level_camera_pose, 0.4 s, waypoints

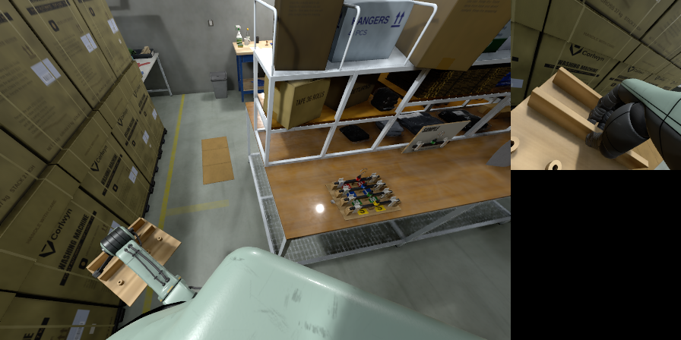R -552 797 241, 0 100 0, -87 0 49, 5, tips 19 43 148, 31 67 150, 7 68 150, -13 52 68. Base. Head -69 49. Camera 911, 0 75 66, 100 0 0
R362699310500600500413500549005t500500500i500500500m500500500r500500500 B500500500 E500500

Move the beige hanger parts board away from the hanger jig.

R362699310500600500413500549000t503532486i495482492m500484492 B553498465
